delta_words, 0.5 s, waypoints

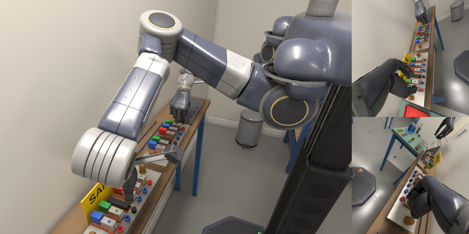R 41 508 792, 0 100 0, -29 0 -96, 0, tips 22 45 81, 17 50 125, 6 44 75, -10 40 66, -22 39 60. L -101 402 325, 0 100 0, 24 0 -97, 27, tips 15 -26 124, 24 -67 125, 6 -67 125, -10 -40 66, -21 -39 59. Base. Camera 581, 1 52 85, 100 -2 0

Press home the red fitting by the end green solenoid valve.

R right 3 down 19 away 5 tipaway 0t500499500i500498500m500500500r500500500l500500499 L right 0 open 1t500500500r500500499l500500500 B500500500
